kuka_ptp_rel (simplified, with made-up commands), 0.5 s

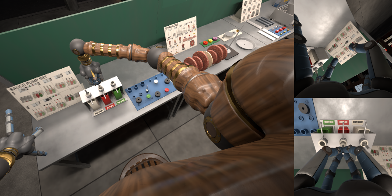R joints 15 67 -80 74 65 -92 8, 758 10 1064, 0 0 -100, 68 73 0, 4, tips 0 -12 179, 13 0 179, 0 12 179, -11 0 179. L joints 100 77 -125 133 9 -46 -23, 570 439 1082, 75 2 -66, -3 100 0, 57, tips 0 39 179, 146 0 158, 0 -38 179, -145 0 158. Torso joints 544. Base. Camera 96 -29 1773, 45 -25 -86, -48 -88 0

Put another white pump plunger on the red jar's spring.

R: PTP_REL {A1 -0.05, A2 -0.53, A3 -0.20, A4 -0.34, A5 -0.45, A6 0.50, A7 -0.18}
R: GRIP(0.0)
R: SET_thumb({thumb_x 0.0, thumb_y 2.6, thumb_z -2.5})
R: SET_index({index_x -2.4, index_y -0.1, index_z -2.0})
R: SET_middle({middle_x 0.0, middle_y -2.6, middle_z -2.2})
R: SET_ring({ring_x 2.8, ring_y 0.0, ring_z -2.9})
L: GRIP(57.7)
